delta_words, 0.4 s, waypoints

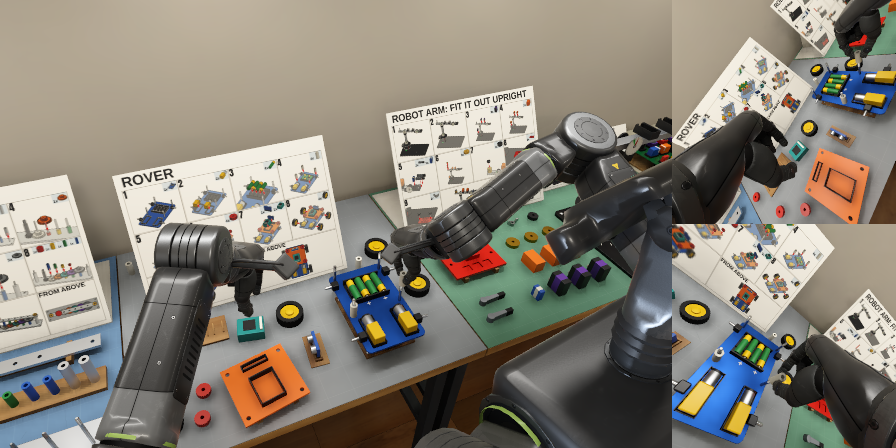R 130 635 613, 1 100 4, -38 -3 93, 2, tips 16 34 124, 16 57 125, 7 45 63, -10 43 56, -22 42 51. L -131 565 491, 0 100 0, -14 0 -99, 16, tips 15 -25 124, 15 -69 126, 6 -44 74, -10 -40 66, -21 -39 60. Base. Camera 758, 0 64 77, 100 0 0

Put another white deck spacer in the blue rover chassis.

R down 6 close 2t500509498i501491497m500500500r500500500l500500500 L right 0 open 1t500500500i500500500m500500500r500500500l500500500 B500500500
